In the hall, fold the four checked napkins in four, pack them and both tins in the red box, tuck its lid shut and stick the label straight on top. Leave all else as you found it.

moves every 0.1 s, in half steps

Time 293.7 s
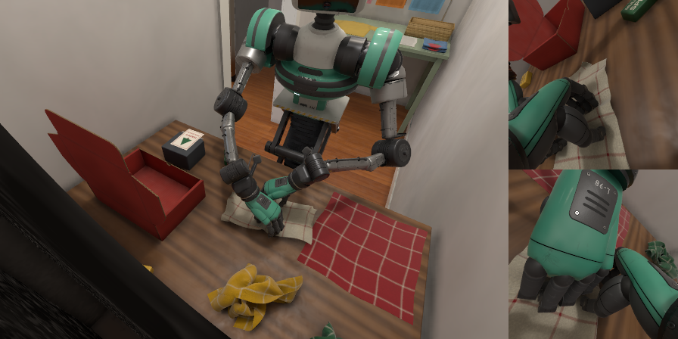C545 R517671360501600500589499455035t515519624i521569625m504568625r488569621l473573609e482621451 L521671382500600500599501488036t515480624i521429625m504429625r487431622l472429609e620638411

Ri500495500m500495500r500496500l500496500 Lt500496500i500504500m500504500r500505500l500505500
Rt500505500i500495500m500495500r500496500l500495500 Lt500496500i500504500m500504500r500505500l500505500
Rt500505500i500495500m500495500r500496500l500495500 Lt500495500i500504500m500504500r500505500l500505500
Rt499505500i500494500m500495500r500496500l500495500 Lt500495500i500505500m500504500r500505500l500506500
Rt499506500i500494500m500495500r500496500l500495500 Lt500495500i500505500m500504500r500505500l500506500
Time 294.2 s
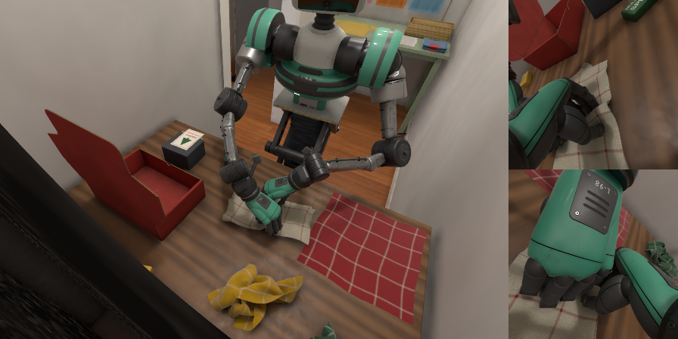C545 R517671360501600500589499455022t516524625i521561626m504560625r488563621l472565609e482621451 L521671382499600500599501488024t515474624i521434625m504436625r487439622l472438609e620638411

Rt499506500i500494500m500495500r500496500l500495500 Lt500495500i500505500m500504500r500505500l500506500
Rt499506500i500494500m500495500r500496500l500495500 Lt500495500i500506500m500504500r500505500l501506500
R500504500t499507500i500494500m500495500r500495500l500494500 Lt500495500i500506500m500504500r500505500l501506500
Rt499507500i500493500m500495500r500495500l500494500 Lt500494500i500506500m500504501r500505500l500506500
Rt499508500i500493499m500494500r500495500l500494500 Lt500494500i500507500m500504501r500505500l500506500
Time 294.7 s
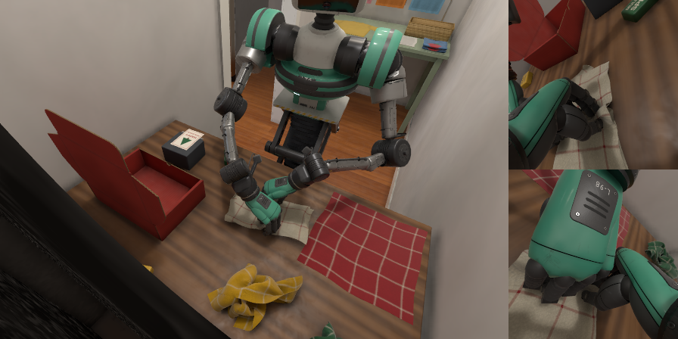C545 R517671360501600500589499455009t517530625i521554626m504553626r488556621l472556609e482621451 L521671382499600500599501488011t515467625i521441626m504442626r487446622l472448610e620638411

Rt498502499i500492498m500494499r500495500l500494500 Lt500494500i500507499m500505500r500506500
Rt498504499i500495499r500495500l500494500 Lt501493500i500508499m500506500r500506500
Rt499510497i500494498m500499499r500494500 Lt501492499m500506499
Rt499515497i499494498m500498499 L501504502t501496499i500503499m500506499
Rt499516496i499493498r500497500 Lt501493498i500506498m501502499
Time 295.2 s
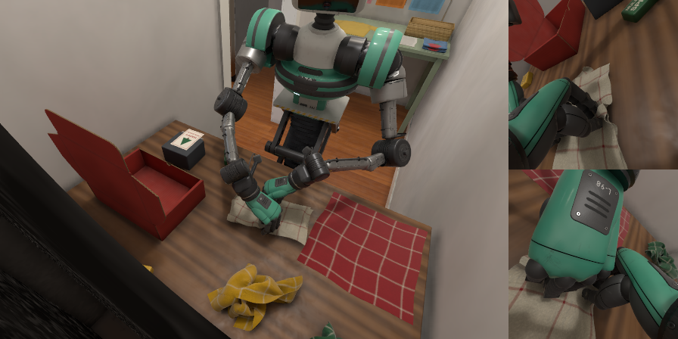C545 R517671360501600500589499455002t517533625i521550626m504549625r488548622l472550610e482621451 L521671382499600500599501488004t514466626i521445627m503449626r487452622l473451609e620638410

R497498499 L501498502t502488497i500508498m501503499
R497494499 L501494502t502484495i500510497m501503498
R499490498i499491497 L500490500t502485496i499509497
R499484498 L500484500m500504498
R499474498 L500474500
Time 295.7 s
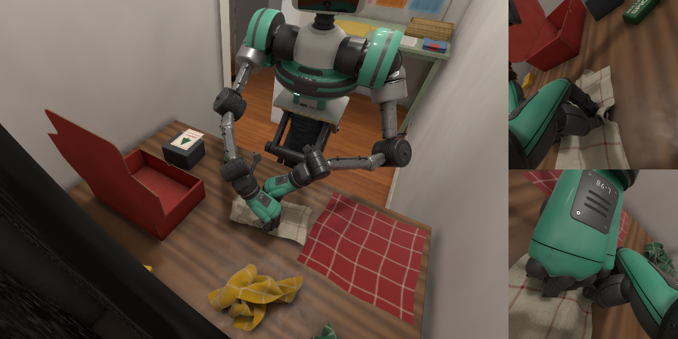C545 R517668360501600500589499455000t517535625i521551626m504549625r488547622l472550610e482621451 L521668382499600500599501488000t514462625i521448626m504447626r487452623l473451609e620637410

R500468500 L501468502
R500464500t499512496 L501464502
R498464501 L498464501t502486496
R498464501 L498464501
R500466500 L498468501
